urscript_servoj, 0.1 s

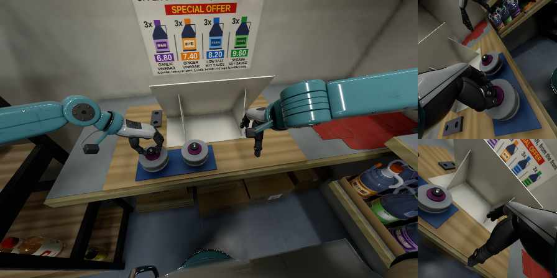R joints 111 55 -108 138 54 -77 90, 417 -191 174, 0 0 -100, 100 -1 0, 96, tips 15 -12 123, 24 105 125, 6 106 125. L joints 97 47 -105 101 107 -43 -31, 473 133 106, -1 0 -100, -26 97 0, 24, tips 15 -27 124, 24 -66 125, 6 -66 125. Torso joints 352. Base. Camera 130 -12 525, 65 -11 -75, -16 -99 0
servoj([1.9428, 0.9635, -1.8896, 2.4158, 0.9507, -1.3474, 1.5671]) # right
rq_move(0) # right
set_thumb([0.015, -0.012, 0.123]) # right
set_index([0.024, 0.105, 0.125]) # right
set_middle([0.006, 0.106, 0.125]) # right
servoj([1.6884, 0.8118, -1.8341, 1.7603, 1.8647, -0.7429, -0.5329]) # left
rq_move(192) # left
set_thumb([0.015, -0.027, 0.124]) # left
set_index([0.024, -0.066, 0.125]) # left
set_middle([0.006, -0.066, 0.125]) # left
set_torso([0.352])
set_base([0.000, 0.000, 0.0000])

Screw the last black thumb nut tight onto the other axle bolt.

servoj([1.9390, 0.9633, -1.8922, 2.4129, 0.9474, -1.3442, 1.5664]) # right
set_thumb([0.015, -0.012, 0.124]) # right
set_index([0.024, 0.105, 0.124]) # right
servoj([1.5803, 0.7199, -1.6797, 1.5465, 2.0766, -1.0356, -1.0685]) # left
rq_move(231) # left
set_thumb([0.015, -0.042, 0.120]) # left
set_index([0.023, -0.059, 0.123]) # left
set_middle([0.006, -0.058, 0.122]) # left
